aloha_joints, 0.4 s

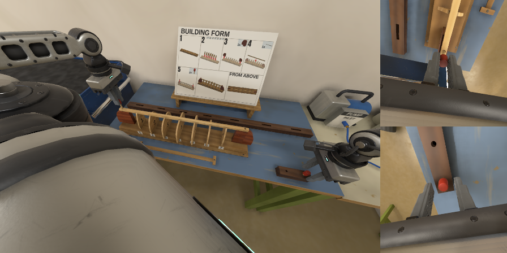R joints 90 31 -117 82 -86 63 112, 494 -171 44, 0 0 -100, 87 48 0, 36. L joints 77 118 -87 113 92 -80 -67, 211 542 162, 0 0 -100, -88 -48 0, 14. Torso joints 484. Base. Head 41 52. Camera 97 50 504, 47 41 -78, 66 -75 0
[1.344, 2.066, -1.514, 1.968, 1.612, -1.394, -1.166, 0.13, 1.570, 0.532, -2.043, 1.433, -1.501, 1.101, 1.949, 0.33, 0.484, 0.000, 0.000, 0.000, 0.719, 0.899]

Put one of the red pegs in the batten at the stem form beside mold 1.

[1.335, 2.059, -1.546, 1.968, 1.599, -1.356, -1.159, 0.00, 1.570, 0.532, -2.043, 1.433, -1.501, 1.101, 1.949, 0.33, 0.484, 0.000, 0.000, 0.000, 0.719, 0.899]
